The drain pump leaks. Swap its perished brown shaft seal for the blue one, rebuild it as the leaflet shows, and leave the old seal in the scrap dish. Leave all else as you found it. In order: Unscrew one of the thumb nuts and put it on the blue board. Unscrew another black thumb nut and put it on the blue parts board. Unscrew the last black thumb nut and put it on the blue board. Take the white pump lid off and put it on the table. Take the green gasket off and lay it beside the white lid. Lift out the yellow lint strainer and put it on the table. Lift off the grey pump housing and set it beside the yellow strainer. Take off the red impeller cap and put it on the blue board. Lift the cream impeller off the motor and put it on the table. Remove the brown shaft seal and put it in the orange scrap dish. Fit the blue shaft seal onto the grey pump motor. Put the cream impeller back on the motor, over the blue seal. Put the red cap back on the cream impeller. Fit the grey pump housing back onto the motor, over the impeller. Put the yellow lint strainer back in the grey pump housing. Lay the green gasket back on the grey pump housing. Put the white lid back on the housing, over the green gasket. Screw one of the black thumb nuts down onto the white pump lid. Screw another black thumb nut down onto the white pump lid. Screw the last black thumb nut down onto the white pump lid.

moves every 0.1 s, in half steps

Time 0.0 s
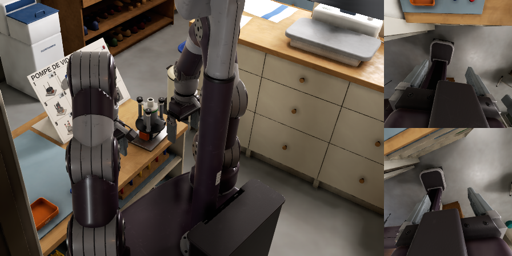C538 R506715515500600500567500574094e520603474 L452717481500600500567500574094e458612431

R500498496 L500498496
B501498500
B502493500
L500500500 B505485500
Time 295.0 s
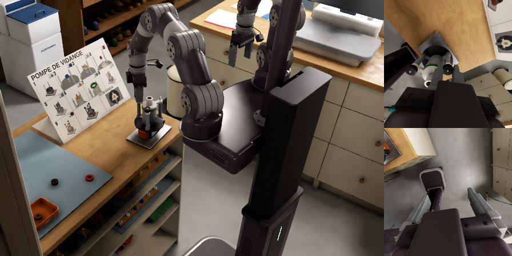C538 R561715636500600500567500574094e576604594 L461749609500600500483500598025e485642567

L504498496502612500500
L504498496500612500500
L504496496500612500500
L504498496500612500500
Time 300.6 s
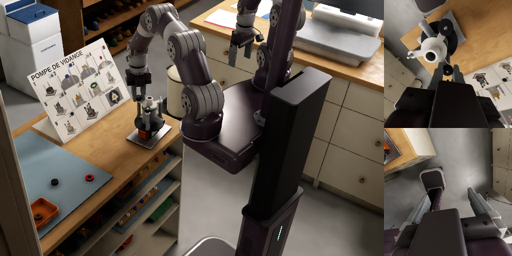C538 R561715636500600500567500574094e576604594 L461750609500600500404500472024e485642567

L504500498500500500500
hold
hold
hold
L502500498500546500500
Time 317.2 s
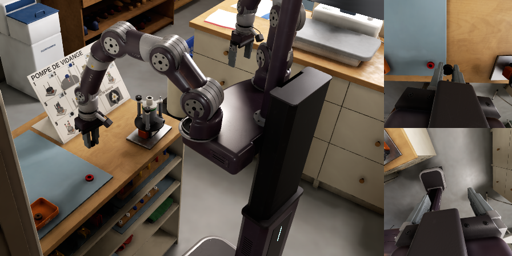C538 R561715636500600500567500574094e576604594 L425763555498600500567501575024e458646538

L572452571500476496500
L572450571500476496500
L573452569502478498500
L575454567502478498500
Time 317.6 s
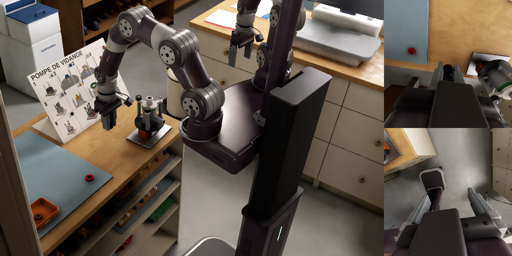C538 R561715636500600500567500574094e576604594 L439753570499600500553501585024e469636547

L577456565500478498500
L573456569500478498500
L570456571500478498500
L574460571502478498500
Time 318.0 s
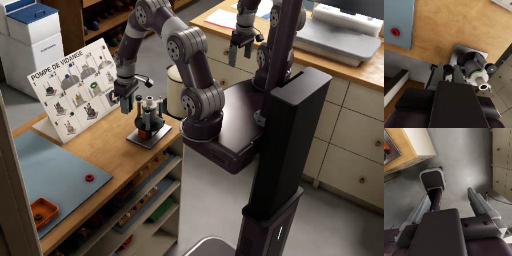C538 R562715636500600500567500574094e576604594 L455744585499600500539501592024e481630553

L578466573502478498500
L582478574500478498500
L580486572500478498500
L575494565502478498500
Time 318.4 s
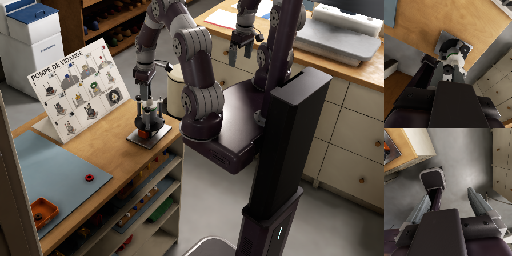C538 R562715636500600500567500574094e576604594 L471739600500600499523501597024e492629560

L566498558502478500500
L549508544502478500500
L531514530502478498500
L516516516502478498500
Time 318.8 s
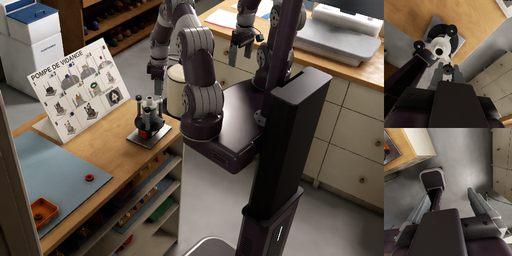C538 R562715636500600500567500574094e576604594 L481740610499600500509500600024e498632566

L506516505500480500500
L502510498500488500500
hold
hold
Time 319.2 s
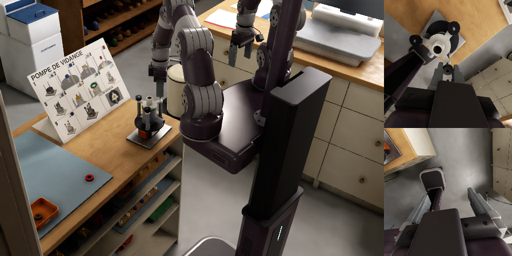C538 R562715636500600500567500574094e576604594 L482743611500600500498500600024e498634567

hold
hold
L498500496
hold
L499498494
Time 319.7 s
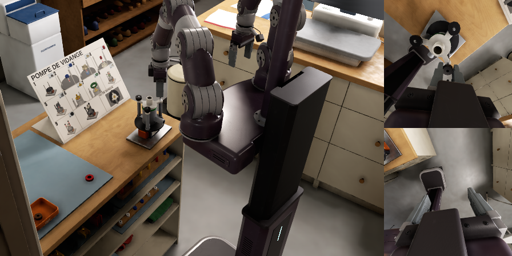C538 R562715636500600500567500574094e576604594 L482743611500600500498500600024e498634567

hold
hold
hold
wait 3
L502502498
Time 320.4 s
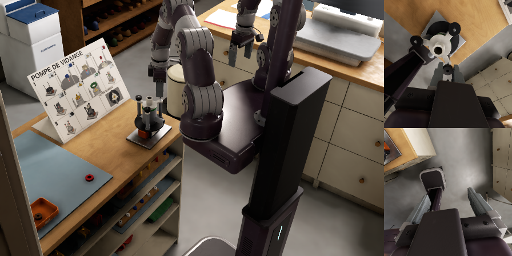C538 R562715636500600500567500574094e576604594 L482743611500600500498500600024e497634567

L504504498
L504504498
L502502498
hold
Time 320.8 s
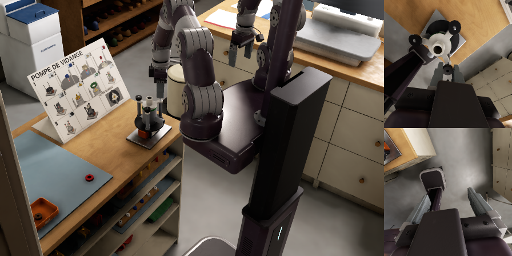C538 R562715636500600500567500574094e576604594 L483744611500600500498500600024e498634568

hold
hold
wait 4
L498502496
L500504496
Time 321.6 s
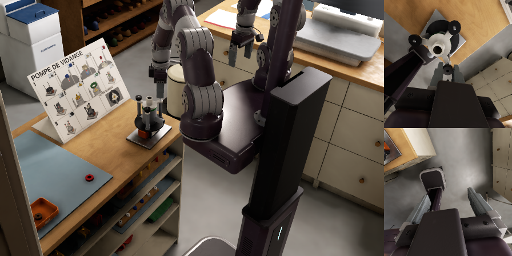C538 R562715636500600500567500574094e576604594 L483744611500600500498500600024e498635568

L502506496
L502506496
L502506496
L502504496
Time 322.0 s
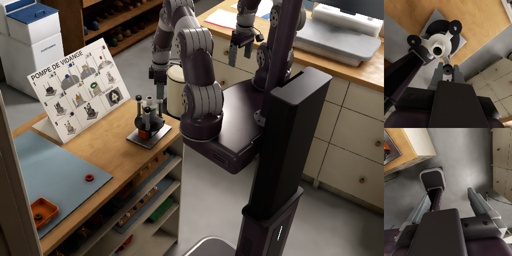C538 R562715636500600500567500574094e576604594 L483746611500600500498500600024e498636568

hold
hold
L500510498
L498520498500508498500
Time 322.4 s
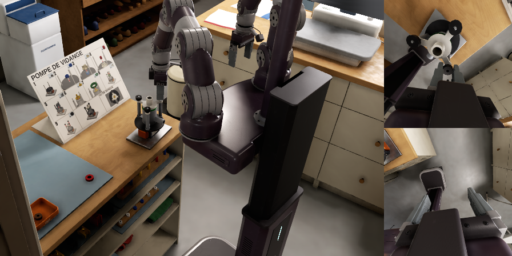C538 R561715636500600500567500574094e576604594 L483746611500600500498500600024e497636569

L498514498500548498500
L500504498502588500500
L500504500502608500500
L502504500502614500500
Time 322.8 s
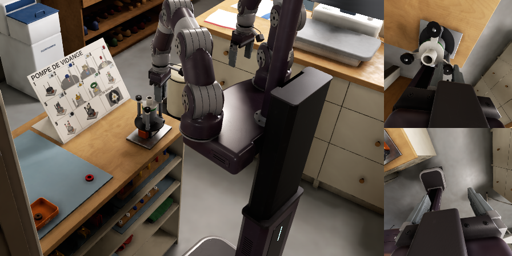C538 R562715636500600500567500574094e576604594 L483749611500600500549500587024e497638569

L502504500502614500500
L502502498502614500500
L502502498502614500500
L504502500500614500500
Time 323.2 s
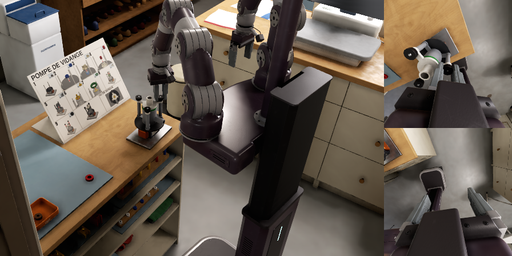C538 R562715636500600500567500574094e576604594 L483749611500600500597500522024e497638569

L504504498500614500500
L504504498502614500500
L504502498502614500500
L502502496500614500500
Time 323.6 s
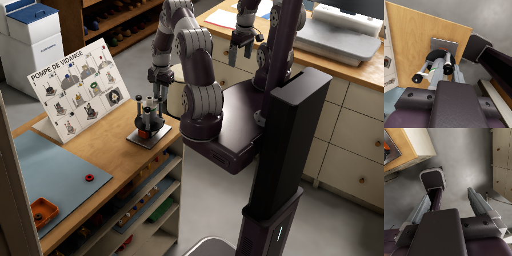C538 R561715636500600500567500574094e576604594 L483749611500600500582500443024e497638569

L502502496500614500500
L502502498500614500500
L502502498500614500500
L502502498500616500500
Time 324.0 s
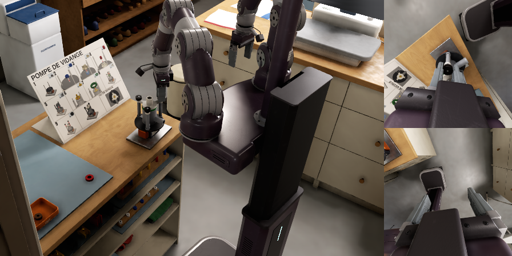C538 R562715636500600500567500574094e576604594 L483749611500600500513500401024e497638569

L502504496500616500500
L502504496500614500500
L502504496500614500500
L502504496500606500514
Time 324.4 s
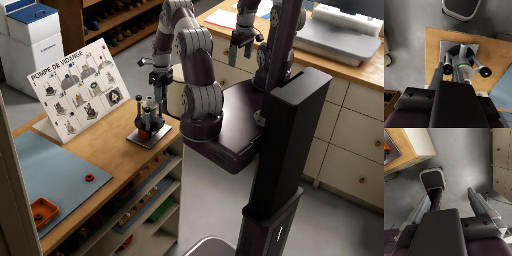C538 R561715636500600500567500574094e576604594 L483749611500600500435500424024e497638569

L502504496500568500500
L500500498502526500500
hold
L500498496500492500500
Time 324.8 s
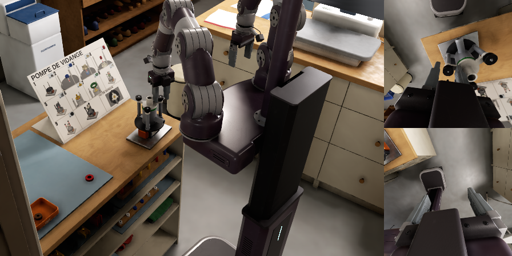C538 R562715636500600500567500574094e576604594 L483749611500600500415500448038e497638569

L500498496500452500500
L500498498500412500500
L500498498500392500500
L500498498500388500500
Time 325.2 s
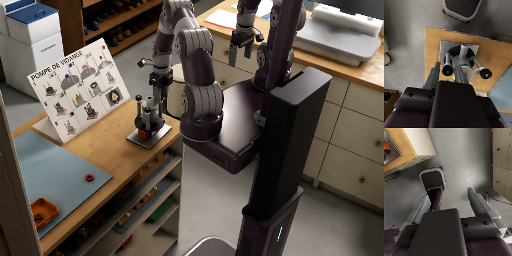C538 R562715636500600500567500574094e576604594 L483749611500600500453500412038e497638569

L500498498500388500500
L500498498500386500500
L500498498500386500500
L500500498500388500500
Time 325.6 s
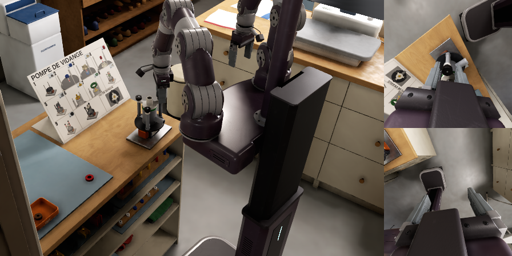C538 R562715636500600500567500574094e576604594 L483749611500600500534500406038e497638569

L500500496500388500500
L498498496500388500500
L498496496500388500500
L500496496500388498500
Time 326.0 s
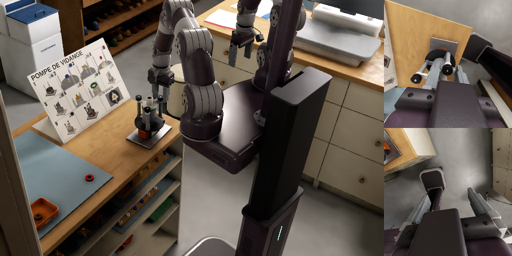C538 R562715636500600500567500574094e576604594 L483749611500600500592500462038e497638569

L502498498500386498500
L500498498500386500500
L500500500500388500500
L500500500500388500500
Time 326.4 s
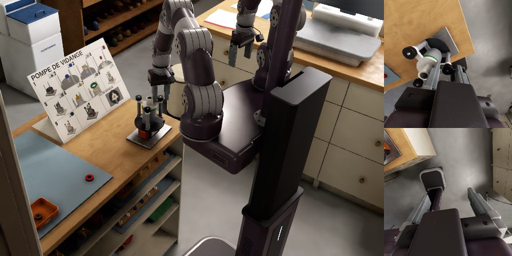C538 R562715636500600500567500574094e576604594 L483749611500600500591500542038e497638569

L500498498500388500500
L500496498500388500500
L500498496502388500500
L500498496502388500500
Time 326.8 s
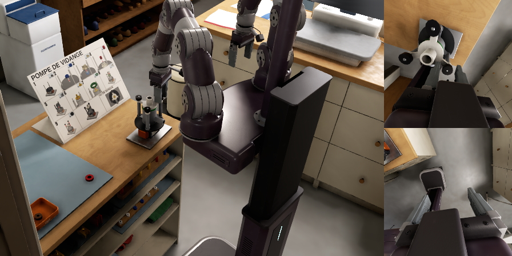C538 R562715636500600500567500574094e576604594 L483749611500600500530500595038e497638569

L500498498500388500500
L500500498500388500500
L500500498500386500500
L500498498500386500500
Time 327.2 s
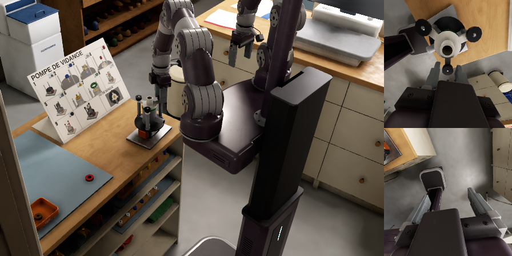C538 R562715636500600500567500574094e576604594 L483750611500600500459500591038e497638569

L500496498500388500500
L500496498502388500500
L500498498502388500500
L500498496500396500500
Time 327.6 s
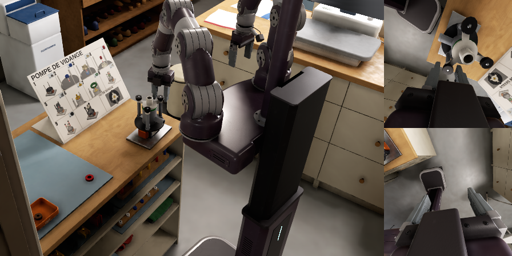C538 R562715636500600500567500574094e576604594 L483749611500600500405500531038e497638569

L500498496500434500500
L500498498500474500500
hold
L500498498500500500462
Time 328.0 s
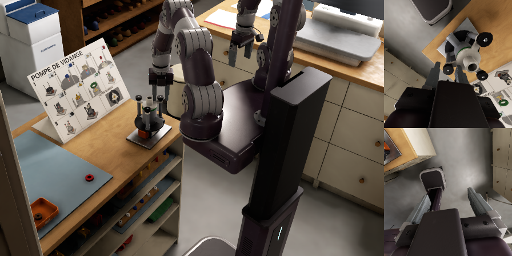C538 R562715636500600500567500574094e576604594 L483749611500600500400500491038e497638569

hold
hold
hold
hold
hold
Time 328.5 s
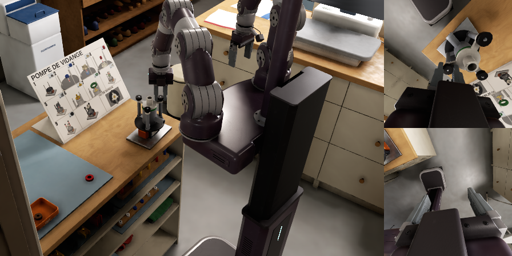C538 R562715636500600500567500574094e576604594 L483749611500600500400500491024e497638569

L502498496502548500500
L502500496502594500500
L503500494500612500500
L503500494500612500500
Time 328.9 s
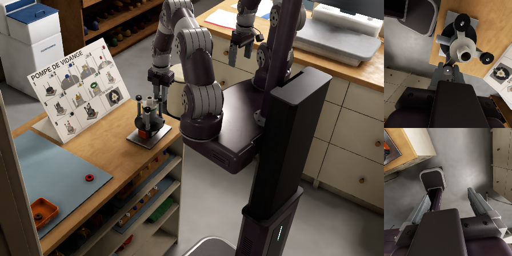C538 R562715636500600500567500574094e576604594 L483749611500600500415500553024e497638569

L503498494500612500500
L503498494500612500500
L501498494502612500500
L500498496502612500500
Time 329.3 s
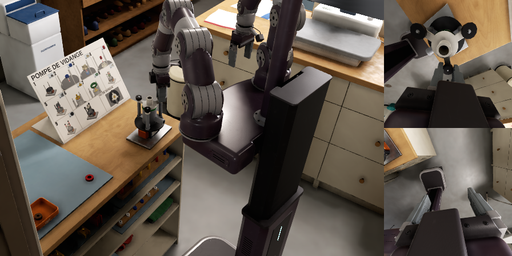C538 R562715636500600500567500574094e576604594 L483749611500600500481500598024e497638569

L500498496502612500500
L500498496502614500500
L500498496502614500500
L500498496502612500500
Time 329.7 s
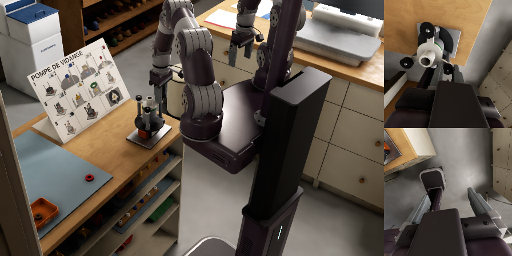C538 R562715636500600500567500574094e576604594 L483749611500600500560500580024e497638569

L500498496502612500500
L500498496502612500500
L498498498502612500500
L498498498500612500500
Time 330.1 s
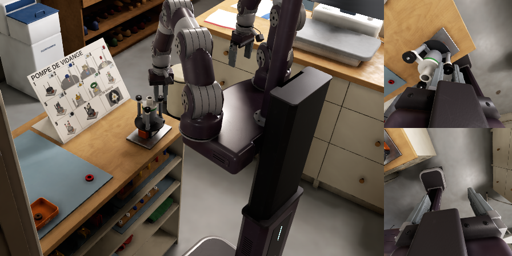C538 R562715636500600500567500574094e576604594 L483749611500600500599500510024e497638569

L498498498500612500500
L498498498502614500500
L500498498502614500500
L500500498502612500500
